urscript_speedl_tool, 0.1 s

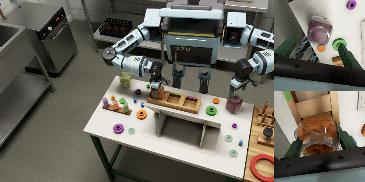R -8 1334 1174, 0 100 0, -37 0 -93, 74. L 459 1247 1043, 0 100 0, -83 0 -55, 96. Base. Camera 1410, -8 74 66, 99 11 0

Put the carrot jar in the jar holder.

speedl(in_tool([0.003, 0.000, 0.020, 0.01, -0.04, -0.01]), a=5) # right
rq_move(42) # right
speedl(in_tool([0.000, 0.000, 0.000, 0.00, 0.00, 0.00]), a=5) # left
rq_move(33) # left
set_base([0.000, 0.000, 0.00])
